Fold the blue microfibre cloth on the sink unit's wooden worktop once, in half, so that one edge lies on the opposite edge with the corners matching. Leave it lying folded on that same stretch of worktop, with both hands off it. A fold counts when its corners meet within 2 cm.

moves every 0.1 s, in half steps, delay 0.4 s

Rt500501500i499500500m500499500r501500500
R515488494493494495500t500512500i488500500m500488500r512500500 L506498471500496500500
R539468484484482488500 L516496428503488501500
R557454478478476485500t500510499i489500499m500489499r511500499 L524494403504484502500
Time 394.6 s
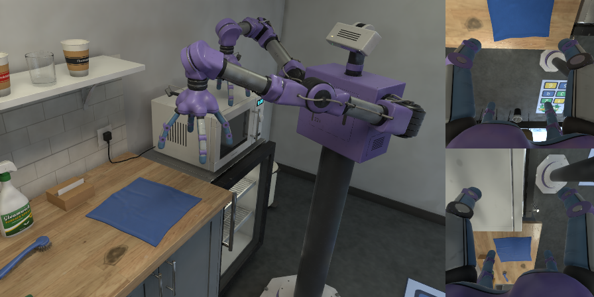C527 R509625637500600500523500403196t500390679i609500679m500609679r391500679 L485626513499600501476499597195t500610679i610500679m500390679r390500679

R562450480477474484500t500506499i490500499m500490499r510500499 L527494403504484502500
R561452485477472484500t500505500i489500500m500489500r511500500 L524494414501486502500
R557454487477470484500t500506500i488500500m500488500r512500500 L525496416501486502500
R560454488478468485500t500507500i487500500m500487500r513500500 L530494413501486502500
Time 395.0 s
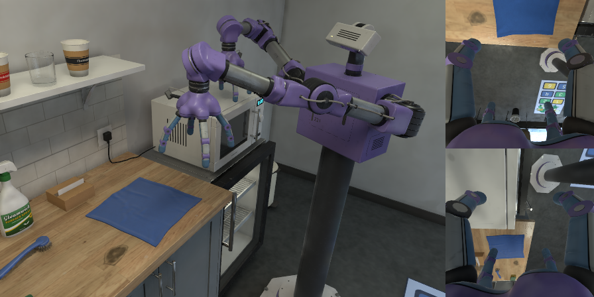C527 R514621635505600493531492405177t500402679i598500679m500598679r402500679 L487625503499600502471498596195t500610679i610500679m500390679r390500679

R559454491478468485500t500508500i488500500m500488500r512500500 L531496415501486502500
R557456494478470485500t500508500i488500500m500488500r512500500 L533496418501486502500
R556458497478468485500t500509500i488500500m500488500r512500500 L536496419501486502500
R556458500479468487500t500509500i488500500m500488500r512500500 L527498440501490502500
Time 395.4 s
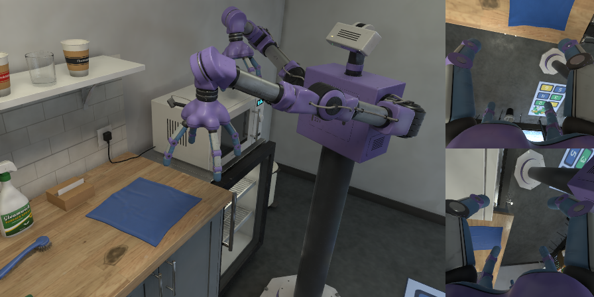C527 R528611631518596478548472417156t500409679i585500679m500585679r415500679 L493624484497600503461496592195t500610679i610500679m500390679r390500679

R555460503481468488500t500510500i488500500m500488500r512500500 L513500471
R552462506481466488500t500510500i488500500m500488500r512500500
R549464508480466486500t500512500i489500500m500489500r511500500
R547464509480466486500t500512500i495500500m500495500r505500500 L500500500
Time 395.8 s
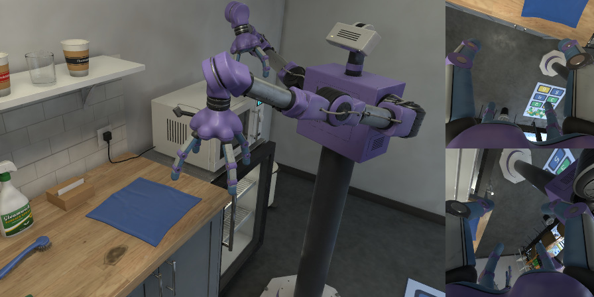C527 R540601630532589469562455435130t500420679i570500679m500570679r430500679 L500623467496600504452494587195t500610679i610500679m500390679r390500679

R547466512480466486500t500512500i496500500m500496500r504500500
R546468515481466488500t500503500i499500500m500499500r501500500
R541470518481466488500t500507499i485500497m500485497r515500497
R537470520481468488500t500505500i499500500m500499500r501500500
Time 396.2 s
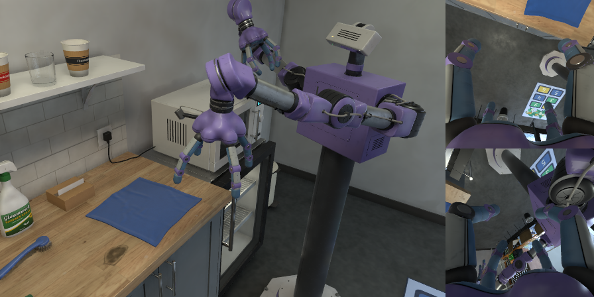C527 R552593631547582467571443459103t500434679i556500679m500556679r444500679 L501623465495600504451494587195t500610679i610500679m500390679r390500679

R535470521480466489500t500509498i489500497m500489497r511500497
R532472523481466491500t500502500i506500501m500506501r494500501
R531474526482466489500
R528474528481466491500t500498501
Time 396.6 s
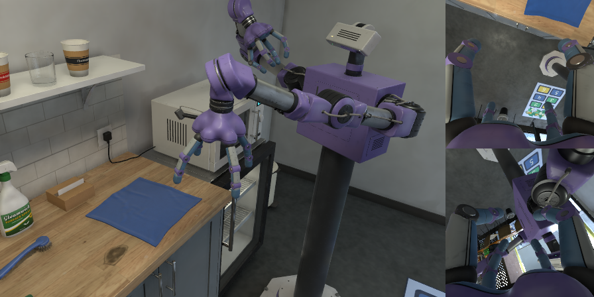C527 R562586634561573469573433485086t500443678i548500678m500548678r452500678 L501623466495600504451494587195t500610679i610500679m500390679r390500679

R522474529481466491500t500499501
R521476532480466493500
R520476535480466493500
R514478536480466493500
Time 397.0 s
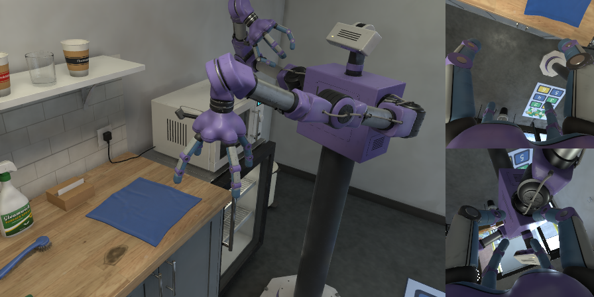C527 R569579640572564476568428512085t500447678i552500678m500552678r448500678 L501623466495600504451494587195t500610679i610500679m500390679r390500679

R512480537478466494500
R510482536479466496500
R508482537480466498500
R501484537478466499500
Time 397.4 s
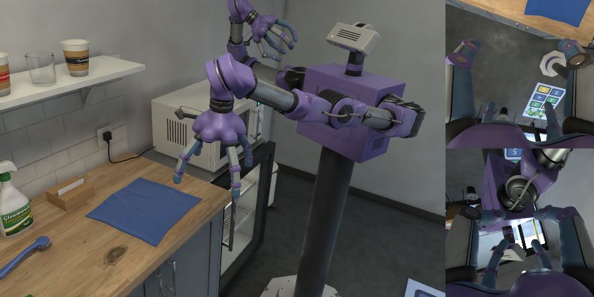C527 R574574647580558485559429539087t500446679i553500678m500553678r447500678 L501623465495600504451494587195t500610679i610500679m500390679r390500679

R502486538478466499500
R501488537480466498500
R496488533481466499500 L500500500
R491490533481464499500
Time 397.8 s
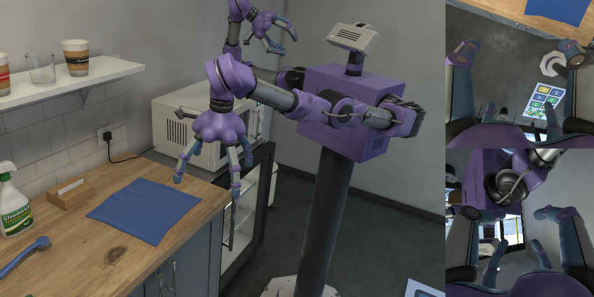C527 R575570655584555496545436563087t500446679i553500678m500553678r447500678 L501623465495600504451494587195t500610679i610500679m500390679r390500679

R490490531483464498500
R487492529485464497500
R482492524486464499500
R482492520486462499500
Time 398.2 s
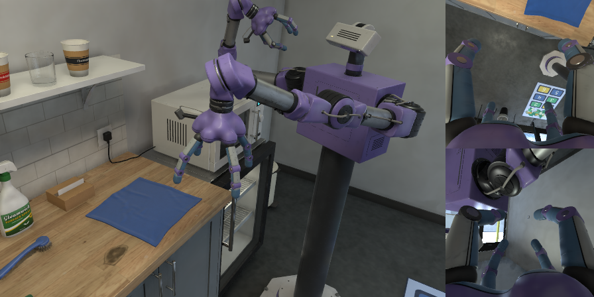C527 R575567663583555508527448581087t500446679i553500678m500553678r447500678 L501623466495600504451494587195t500610679i610500679m500390679r390500679

R480494517487462498500
R475494512492462498500
R473494509493460500500
R470494501495460499500
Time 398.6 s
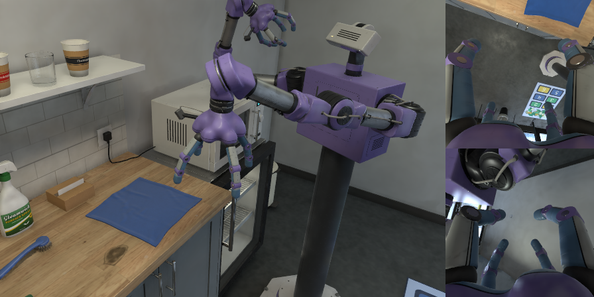C527 R572565670579557523504458591087t500446679i553500678m500553678r447500678 L501623466495600504451494587195t500610679i610500679m500390679r390500679

R468494498497460499500
R466494497497460499500
R465496492499460498500
R462498487500460500500
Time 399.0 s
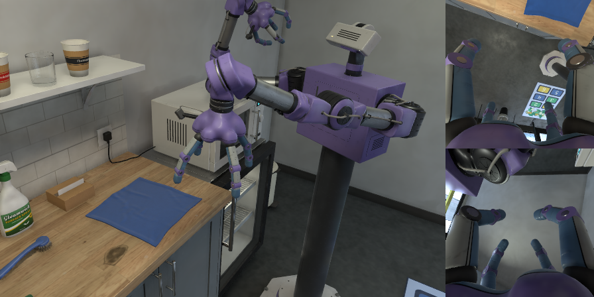C527 R566564673571558540478465591087t500446679i553500678m500553678r447500678 L501623466495600504451494587195t500610679i610500679m500390679r390500679

R460498484503460501500
R460500479503460501500
R457502479503460501500
R454506476504460500500
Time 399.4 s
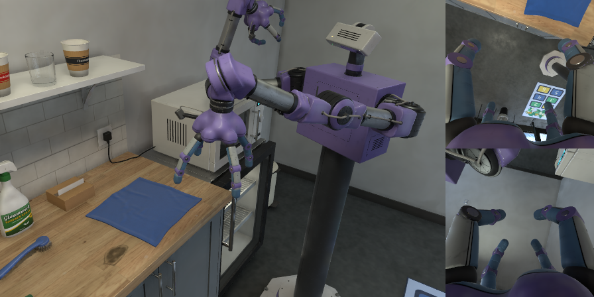C527 R559563672557559558452466581087t500446679i553500678m500553678r447500678 L501623466495600504451494587195t500610679i610500679m500390679r390500679

R453510474504462500500
R449516472505462497500
R443520471505460497500
R440526468505460497500
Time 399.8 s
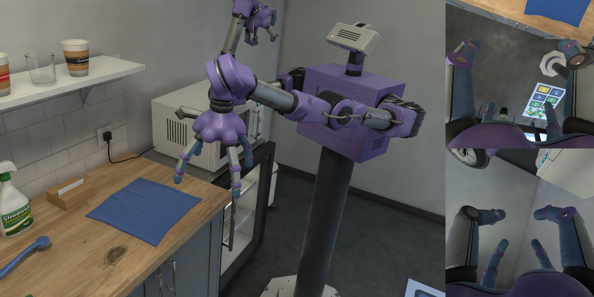C527 R549563668537558573431465563087t500446679i553500678m500553678r447500678 L501623466495600504451494587195t500610679i610500679m500390679r390500679

R437532467504460495500
R434538467503462494500
R433544465503462494500
R432550463505460493500
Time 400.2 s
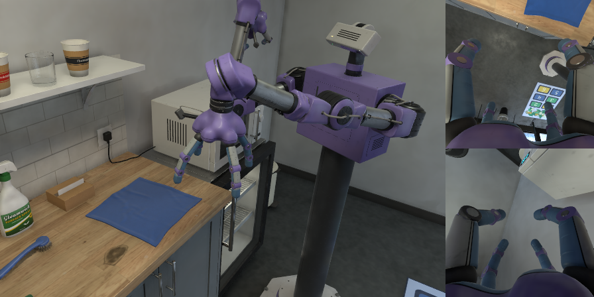C527 R537566663515554583415464539087t500446679i553500678m500553678r447500678 L501623466495600504451494587195t500610679i610500679m500390679r390500679

R429554462504460491500
R446542471500472493500
R476520486501486497500
R496504498500496500500 L500500500
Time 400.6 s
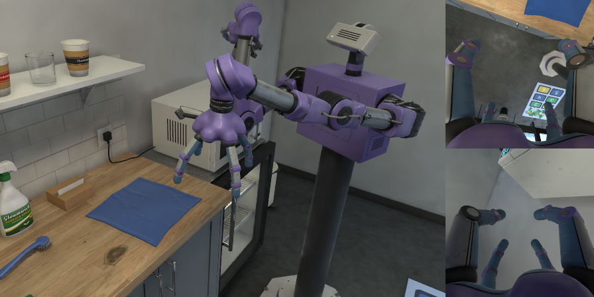C527 R522574655494551586406468513087t500446679i553500678m500553678r447500678 L501623466495600504451494587195t500610679i610500679m500390679r390500679

hold
hold
R471526482500484496500
R442556464501468490500
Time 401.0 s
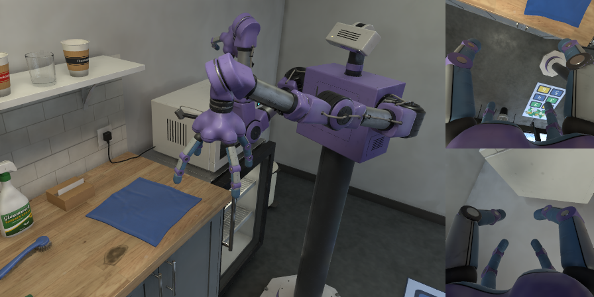C527 R513581651482550585404472496087t500446679i553500678m500553678r447500678 L501623466495600504451494587195t500610679i610500679m500390679r390500679

R427572455503462489500
R429574454501462490500
R434574451498462489500
R435574448497462488500
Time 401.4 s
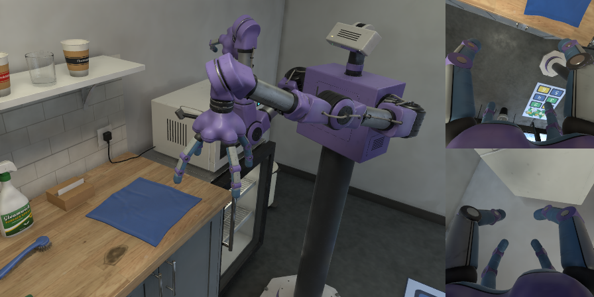C527 R509585648477551583404474489087t500446679i553500678m500553678r447500678 L501623466495600504451494587195t500610679i610500679m500390679r390500679

R437574444496462489500
R441574442496462489500
R446576439496462489500
R447576436494462490500
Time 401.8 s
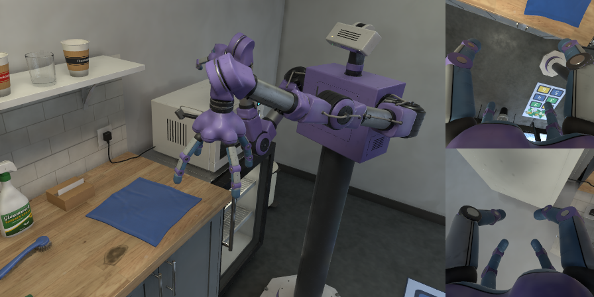C527 R493601638459552575409482463087t500446679i553500678m500553678r447500678 L501623466495600504451494587195t500610679i610500679m500390679r390500679

R450576434493462488500
R455576431493462488500
R460576428492462486500
R465576428492462486500
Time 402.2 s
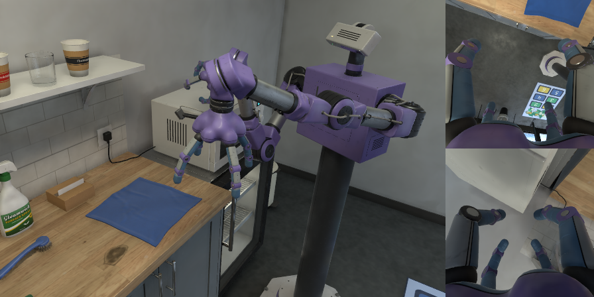C527 R480617625446558561420488441087t500446679i553500678m500553678r447500678 L501623466495600504451494587195t500610679i610500679m500390679r390500679

R469576428494464485500
R475576426493464483500
R480576426492462482500
R485576427492462482500
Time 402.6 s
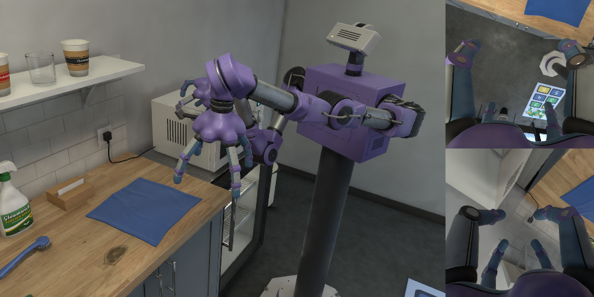C527 R471633609438566543438492422087t500446679i553500678m500553678r447500678 L501623465495600504451494587195t500610679i610500679m500390679r390500679

R491574429493464481500
R496574430493466481500
R500572433493464481500
R504572435493464481500
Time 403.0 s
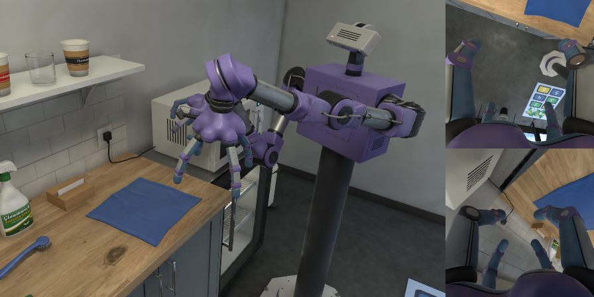C527 R466650593439575523459495409087t500446679i553500678m500553678r447500678 L501623466495600504451494587195t500610679i610500679m500390679r390500679

R509570437492466479500
R513568439492466479500
R518566443492466479500
R519562449492468479500
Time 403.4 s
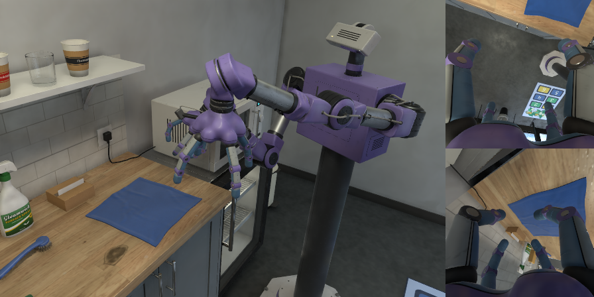C527 R466666578446584506483496402087t500446679i553500678m500553678r447500678 L501623466495600504451494587195t500610679i610500679m500390679r390500679

R514540469494480485500
hold
hold
hold
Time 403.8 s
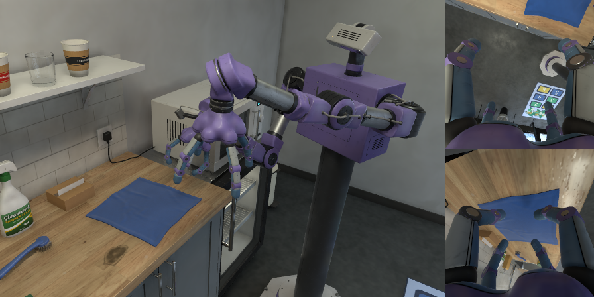C527 R470681565460591491505492400087t500446679i553500678m500553678r447500678 L501623466495600504451494587195t500610679i610500679m500390679r390500679

hold
hold
R512524484495488491500
R525548467493478483500
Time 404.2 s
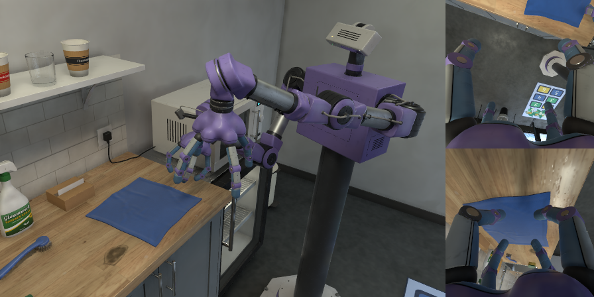C527 R471684562465593487511490401087t500446679i553500678m500553678r447500678 L501623466495600504451494587195t500610679i610500679m500390679r390500679

R527562463493476481500
R525560467493478483500
R518560476494482485500
R515558482494486490500
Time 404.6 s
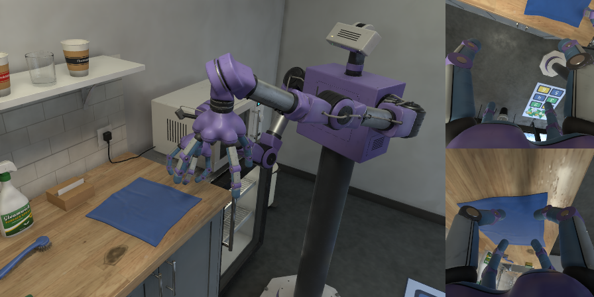C527 R473688560470594483516487402087t500446679i553500678m500553678r447500678 L501623466495600504451494587195t500610679i610500679m500390679r390500679

R508544490
R503528498
R500518500499500498500
R500516500
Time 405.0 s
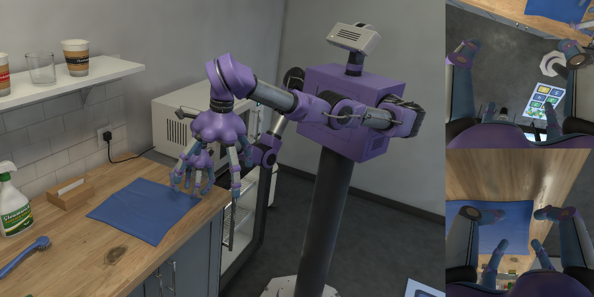C527 R478700553484596476528481406087t500446679i553500678m500553678r447500678 L501623466495600504451494587195t500610679i610500679m500390679r390500679

hold
hold
hold
R502508499t500498500
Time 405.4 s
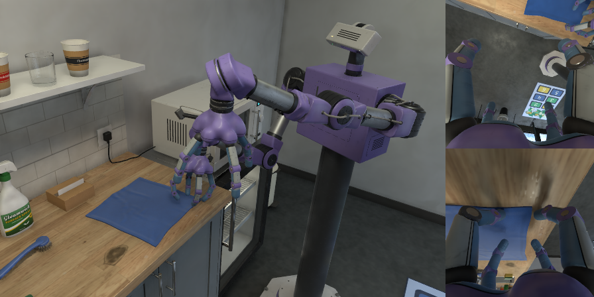C527 R479706552486596475530480407087t500447679i553500678m500553678r447500678 L501623466495600504451494587195t500610679i610500679m500390679r390500679

R502512499
Rt500498501
hold
Rt500497502
R501510497497500499500i501500501
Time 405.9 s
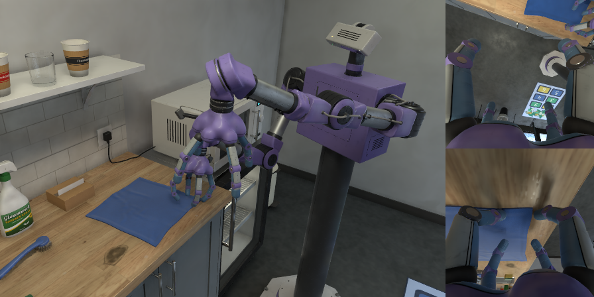C527 R479707552486596475530480407086t500448678i553500678m500553678r447500678 L501623466495600504451494587195t500610679i610500679m500390679r390500679

Rt500496502
R502510499
R501510502t500501500i497500500m500497500r503500500
R499506503t500508498i488500497m500488497r512500497
R499506505t500514496i478500494m500479494r521500494
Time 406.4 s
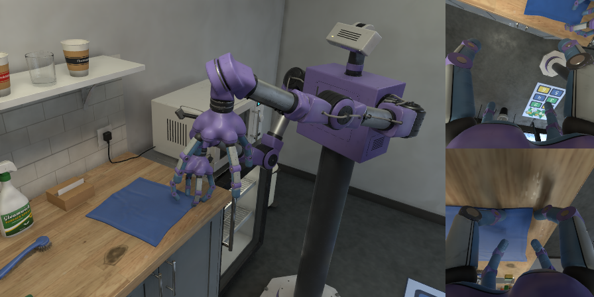C527 R478707552485596476530481406086t500448678i553500679m500553678r447500678 L501623466495600504451494587195t500610679i610500679m500390679r390500679

R500504507t500522492i469500487m500469488r531500488
R498502508t500522492i470500487m500470488r530500488
R498502508t500516495i480500492m500480492r520500492
R497502506t500510498i490500498m500489497r511500497
R499500505t500503502i500500504m500499503r501500503
